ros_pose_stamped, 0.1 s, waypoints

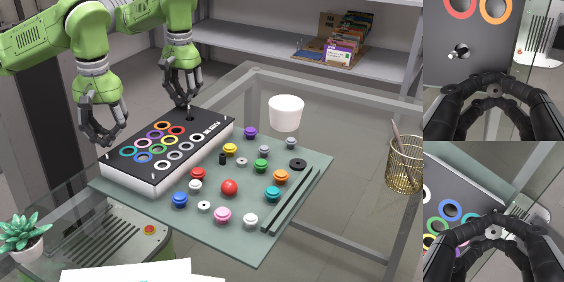R 326 -125 94, 0 0 -100, -83 -56 0, 0, tips 18 -5 145, 18 5 145, -18 4 145, -18 -5 145. L 338 127 76, 0 0 -100, -99 -11 0, 0, tips 19 5 147, 18 -3 145, -18 -2 144, -18 6 147. Base. Camera 912 -600 551, -47 69 -55, 84 55 -2
right_pose: {position: {x: 0.3260, y: -0.1249, z: 0.0936}, orientation: {x: -0.883, y: 0.469, z: -0.001, w: 0.001}}
right_gripper: {position: 0.0000}
right_thumb: {thumb_x: 0.0185, thumb_y: -0.0048, thumb_z: 0.1449}
right_index: {index_x: 0.0184, index_y: 0.0046, index_z: 0.1451}
right_middle: {middle_x: -0.0184, middle_y: 0.0045, middle_z: 0.1450}
right_ring: {ring_x: -0.0184, ring_y: -0.0049, ring_z: 0.1449}
left_pose: {position: {x: 0.3383, y: 0.1273, z: 0.0757}, orientation: {x: 0.745, y: -0.667, z: -0.001, w: 0.002}}
left_gripper: {position: 0.0000}
left_thumb: {thumb_x: 0.0189, thumb_y: 0.0054, thumb_z: 0.1468}
left_index: {index_x: 0.0184, index_y: -0.0034, index_z: 0.1450}
left_middle: {middle_x: -0.0184, middle_y: -0.0020, middle_z: 0.1440}
left_ring: {ring_x: -0.0184, ring_y: 0.0065, ring_z: 0.1473}
base: {forward: 0.0000, left: 0.0000, turn_left: 0.000}

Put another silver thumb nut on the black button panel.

right_pose: {position: {x: 0.3313, y: -0.1333, z: 0.0885}, orientation: {x: -0.882, y: 0.472, z: 0.002, w: 0.001}}
right_gripper: {position: 0.0005}
right_thumb: {thumb_x: 0.0184, thumb_y: 0.0188, thumb_z: 0.1299}
right_index: {index_x: 0.0184, index_y: -0.0299, index_z: 0.1201}
right_middle: {middle_x: -0.0184, middle_y: -0.0303, middle_z: 0.1201}
right_ring: {ring_x: -0.0184, ring_y: 0.0294, ring_z: 0.1209}
left_pose: {position: {x: 0.3383, y: 0.1281, z: 0.0759}, orientation: {x: 0.745, y: -0.667, z: 0.000, w: 0.002}}
left_thumb: {thumb_x: 0.0184, thumb_y: -0.0224, thumb_z: 0.1289}
left_index: {index_x: 0.0184, index_y: 0.0306, index_z: 0.1200}
left_middle: {middle_x: -0.0184, middle_y: 0.0309, middle_z: 0.1200}
left_ring: {ring_x: -0.0184, ring_y: -0.0322, ring_z: 0.1189}
base: {forward: 0.0001, left: -0.0005, turn_left: 0.000}
